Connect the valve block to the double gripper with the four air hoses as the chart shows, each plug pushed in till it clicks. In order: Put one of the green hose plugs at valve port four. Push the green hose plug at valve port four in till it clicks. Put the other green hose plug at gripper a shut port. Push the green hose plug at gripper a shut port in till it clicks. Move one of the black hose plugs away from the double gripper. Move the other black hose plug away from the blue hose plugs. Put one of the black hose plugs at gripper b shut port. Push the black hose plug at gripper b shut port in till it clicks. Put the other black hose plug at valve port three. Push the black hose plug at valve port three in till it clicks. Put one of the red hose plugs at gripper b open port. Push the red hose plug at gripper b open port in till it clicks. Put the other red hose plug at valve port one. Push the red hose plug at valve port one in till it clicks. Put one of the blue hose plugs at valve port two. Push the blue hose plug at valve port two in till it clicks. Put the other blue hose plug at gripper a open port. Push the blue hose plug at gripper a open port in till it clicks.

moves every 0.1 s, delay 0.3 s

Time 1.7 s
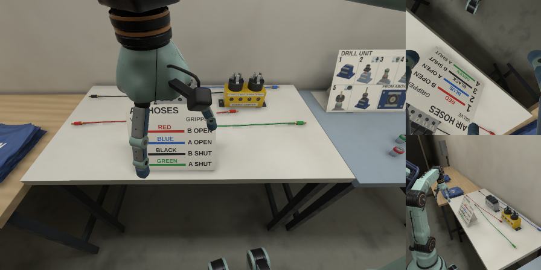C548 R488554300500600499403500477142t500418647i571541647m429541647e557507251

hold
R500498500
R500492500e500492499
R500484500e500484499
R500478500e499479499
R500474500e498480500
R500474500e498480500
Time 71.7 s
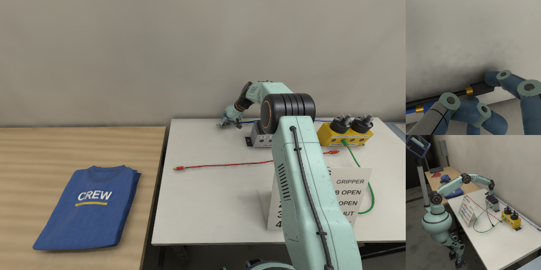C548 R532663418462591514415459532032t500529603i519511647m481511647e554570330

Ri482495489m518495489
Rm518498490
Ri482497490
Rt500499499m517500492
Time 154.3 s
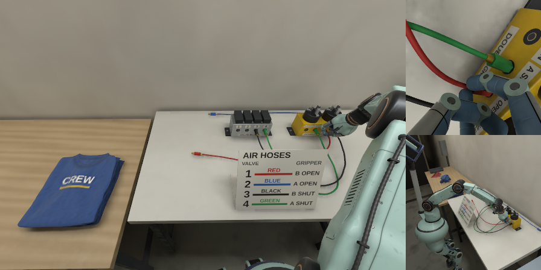C548 R653651392499593537497463593016t500527599i509495639m491495639e603556310

R501501495t500500501i495502499m505503499
R501501497i495499498
Ri494499497
Rt500500498i494500497m504500498
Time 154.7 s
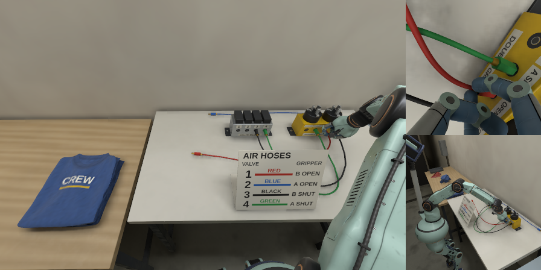C548 R653652389499593537497463593015t500527599i509503642m490503641e602554308

Ri494501498m504501498
hold
Ri504502499m496502499
hold
R500500500t500500501i505501500m495501500
Ri505501499m496502499
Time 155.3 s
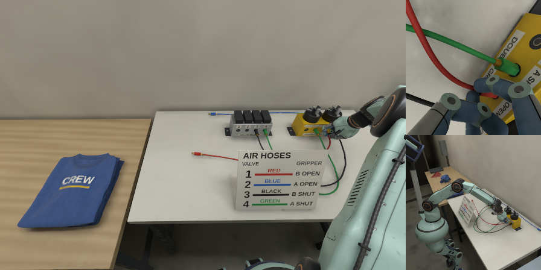C548 R653652388499593537497463593016t500527598i510505642m490505641e602554308

Rt500500502i505503501m494504501
Rt500501502i507506503m492506504
Ri507506503m494505503
Rt500500498i505504503m497503503
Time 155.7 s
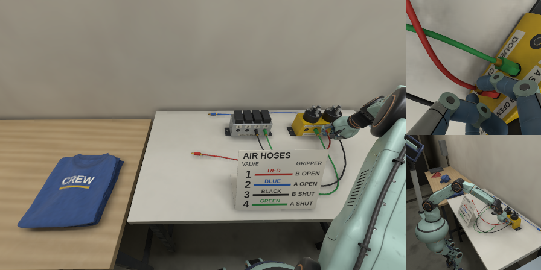C548 R653652388499593537497463593024t500527599i515506641m485507640e602554308

Rt500499499i503503502m498502502
Rt500499499i501502502
Rt500499499i501501502m498501502
Rt500500499
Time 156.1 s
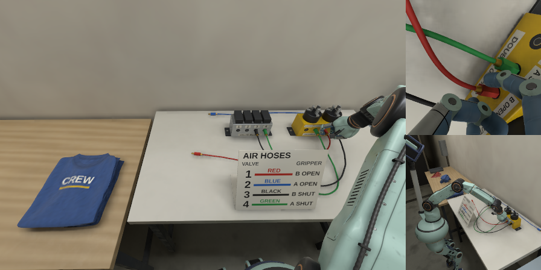C548 R653652388499593537497463593036t500527599i522513645m478513645e602554308

hold
R500498500t500501503
R497491499t500501504
R494482497t500501504
R491470495500496500500
R487461495500493500500
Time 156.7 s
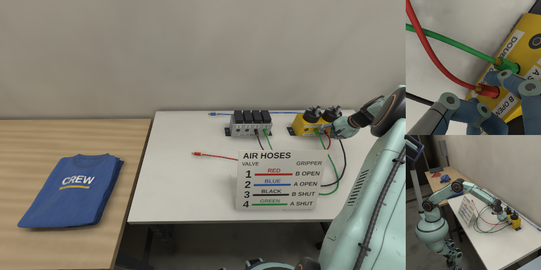C548 R652650388499593537497463593038t500528600i523513647m477513647e602552307

R479459494500490500500
R470461493499488501500
R460471493499487501500
R452483493499487500500
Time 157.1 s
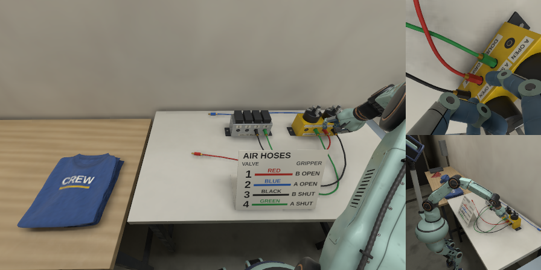C548 R646635386496593537488462592038t500529602i523513647m477513647e596543303

R448494494499487500500
R447501495499487500500
R447506496499487501500
R448508496499487501500
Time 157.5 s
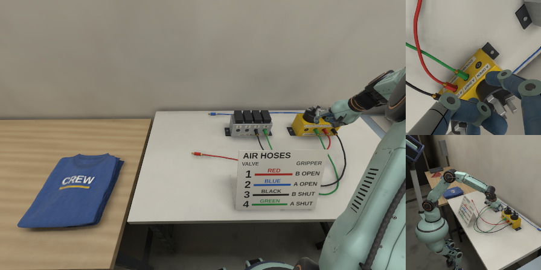C548 R627627383489593535471463588038t500528603i523513647m477513647e586532298

R447509496499487501500
R448508496500487500500
R446507496500487500500
R447505496499487500500
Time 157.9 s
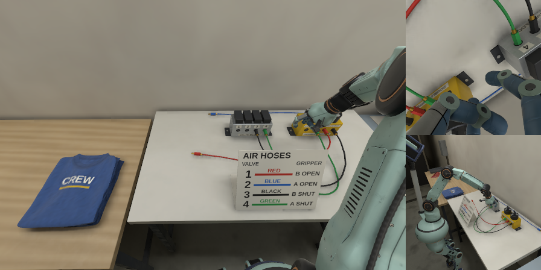C548 R604630380483593532455464582038t500528603i523513647m477513647e577527296

R447504496499487501500
R448504496499487501500
R446503496500487500500
R447501496500487500500
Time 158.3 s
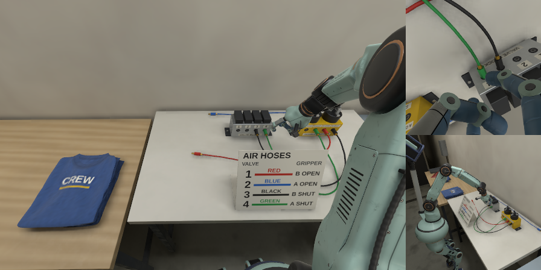C548 R581632378477593528440464572038t500529602i523513647m477513647e568524295

R447501495499487500500
R446502495499487501500
R446503495500487501500
R447503494500487500500
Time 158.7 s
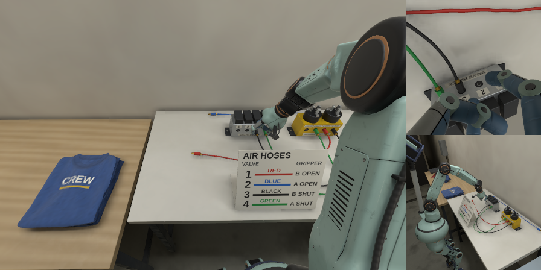C548 R557633376473594522427465559038t500528603i523513647m477513647e560523294

R447504493500487500500
R447506493500487501500
R448510493500487501500
R449514493500487500500
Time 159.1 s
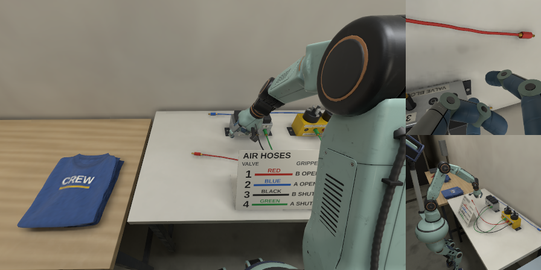C548 R534635373470594516417466543038t500529602i523513647m477513647e552523294

R453520495500488500500
R457525496500488500500
R466527497499490501500
R476524499500493501500
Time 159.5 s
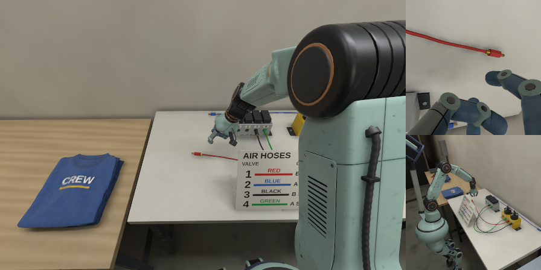C548 R512641369468594510410466527038t500528603i523513647m477513647e544526298

R484519499
R489513499
R494506500500500500500
R498502500
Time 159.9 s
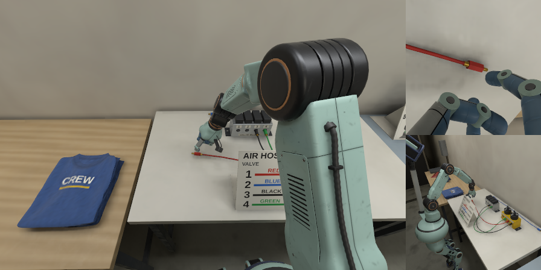C548 R500651368466594506408466517038t500529602i523513647m477513647e538533304

hold
hold
R504509499500498500500
R506517499500496500500
R505519499500496500500
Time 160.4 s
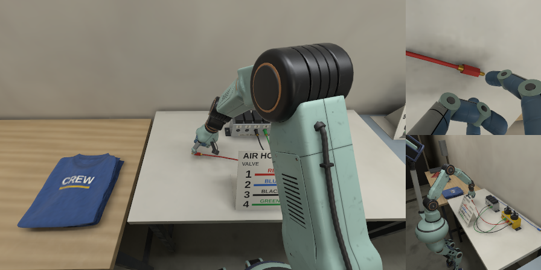C548 R499653368466594506408466517038t500529603i523513647m477513647e537534305

R502517500500497500500
R501514500500498500500
R500510500
hold
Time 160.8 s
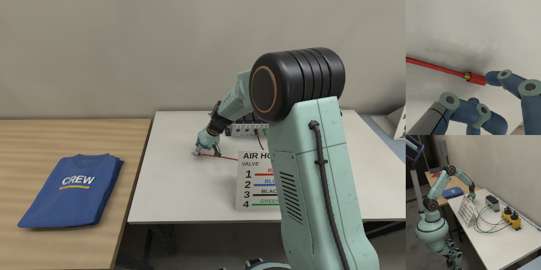C548 R501659368466594504407466513038t500528603i523513647m477513647e537538309

hold
R500500500
hold
Ri492496500m508495500
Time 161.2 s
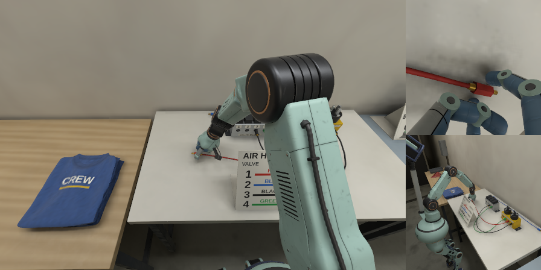C548 R501663368466594504407466511038t500529602i523513647m477513647e537539310

Ri486492496m513492496
Ri483490492m517490492
Ri483490491m517491491
Ri484491490m516492490
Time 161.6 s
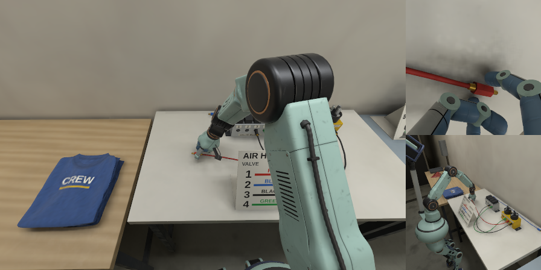C548 R501663368466594504407466512029t500528603i517510646m482510646e537539310

Ri483494489m517494489
Ri482497490m518497490
Rt500500499i483499490
Rt500500498
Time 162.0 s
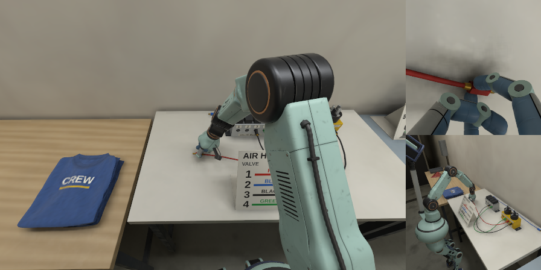C548 R501663368466594504407466512019t500528603i512501642m488502642e537539310

hold
hold
hold
R500496500
R500492500
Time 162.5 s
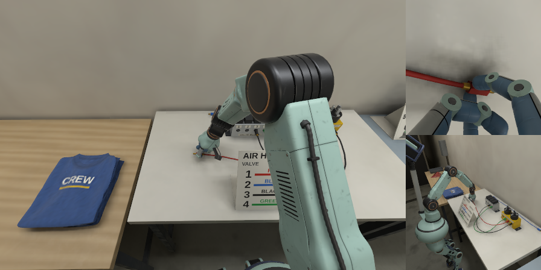C548 R501663368466594504407466512019t500528601i512501642m488502642e537539310

R500486500
R500482500
R500477500
R500474500
R500483500
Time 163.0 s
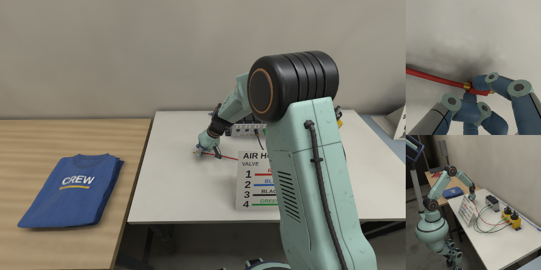C548 R501659368466594504407466511019t500528601i512501642m488502642e538536308

hold
R499500501
hold
hold
